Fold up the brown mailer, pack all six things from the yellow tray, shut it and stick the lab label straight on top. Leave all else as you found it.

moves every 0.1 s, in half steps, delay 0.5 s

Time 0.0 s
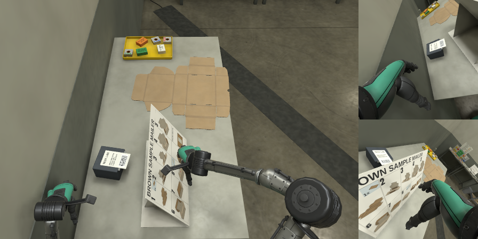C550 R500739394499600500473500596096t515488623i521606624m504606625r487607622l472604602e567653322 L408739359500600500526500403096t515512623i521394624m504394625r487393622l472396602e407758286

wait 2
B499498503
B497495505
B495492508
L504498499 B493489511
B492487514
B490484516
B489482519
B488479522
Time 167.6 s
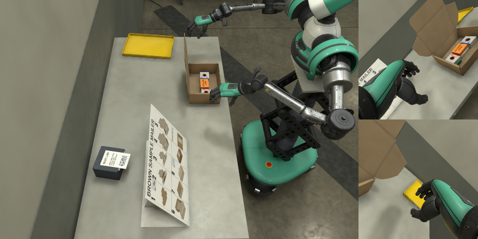C550 R521760621461592496409460488049t515515624i521580626m504579625r487580622l473582610e631744673 L545756493482598507592519465069t514495624i521411625m504411625r488410622l472409608e644724432

R501460368500506523500i500504499e432522398
R490464369500504528500t500499500e440518398
R468464384500502545500e459512414
R446460404499500564500e476510436
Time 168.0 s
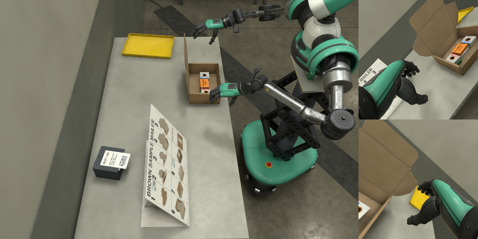C550 R528750597453588498412453497094t515492624i521601626m504602626r487602622l472599605e619753659 L545756493483598507592519465069t514495624i521411625m504411625r488410622l472409608e644724432

R430464434499500575500e489508458
R423472458500498576500
R426492478502498558500
R431510490502498533500
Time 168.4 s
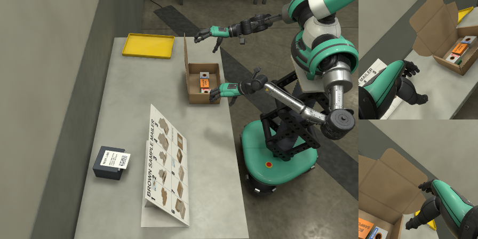C550 R525741568434575500425434501096t515487623i521605624m504606625r487607622l472601604e607757639 L545756493483598507592519465069t514495624i521411625m504411625r488410622l472409608e644724432

R452514497500498514500
hold
R497502503
hold
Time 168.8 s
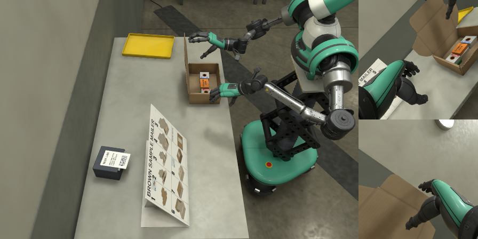C550 R512733558408540500460408500096t515488623i521606624m504606625r487607622l472601604e605758631 L545756493482598507592519465069t514495624i521411625m504411625r488410622l472409608e644724432

hold
hold
hold
R499502501
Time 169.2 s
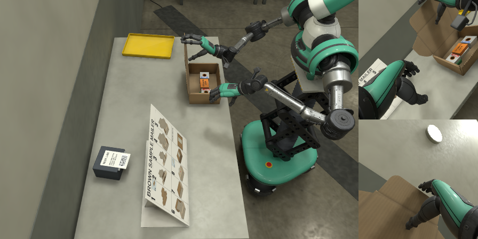C550 R504734557405531499469405500096t515488623i521606624m504606625r487607622l472601604e604757629 L545756493482598507592519465069t514495624i521411625m504411625r488410622l472409608e644724432

hold
R499500501
hold
hold
hold
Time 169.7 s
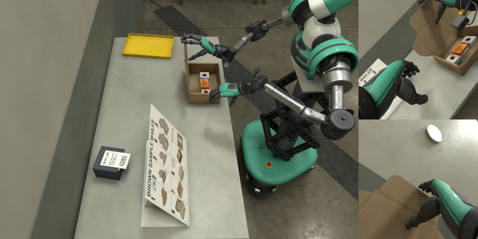C550 R504735557405531499469405500096t515488623i521606624m504606625r487607622l472601604e604757629 L545756493482598507592519465069t514495624i521411625m504411625r488410622l472409608e644724432

R503514500
R508526500
R525526500
R545514500e516512518
R558510498
R561512498i500494502
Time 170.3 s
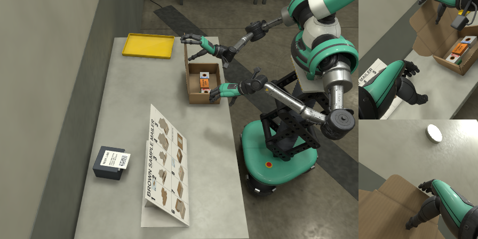C550 R504735557405531499469405500096t515488623i521606624m504606625r487607622l472601604e604758629 L545756493482598507592519465069t514495624i521411625m504411625r488410622l472409608e644724432

R559518497i500493503
R557522497i500492503r501498501
R548528500i500491504r501497501
R535534501i500489504m501498500r501496501
